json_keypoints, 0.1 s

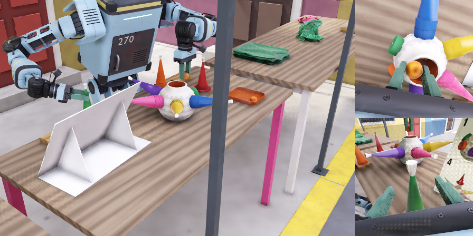R 259 -386 141, 53 81 -25, 85 -50 17, 84. L 484 -6 202, 2 -1 -100, 16 -99 1, 32. Base. Camera 1599 -1102 797, -65 61 -46, 68 73 0
{"right": {"points": [195.1, -483.4, 171.8, 214.4, -360.2, 132.5, 302.7, -412.4, 150.0]}, "left": {"points": [481.8, -4.9, 321.9, 487.9, -32.0, 202.3, 479.5, 19.2, 201.5]}, "base": [0.0, 0.0, 0.000]}

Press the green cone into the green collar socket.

{"right": {"points": [176.8, -492.8, 144.3, 207.6, -369.2, 114.4, 290.4, -431.8, 122.0]}, "left": {"points": [472.6, -32.0, 324.0, 477.3, -56.6, 204.0, 469.2, -7.6, 203.9]}, "base": [-0.1, -0.2, 0.000]}
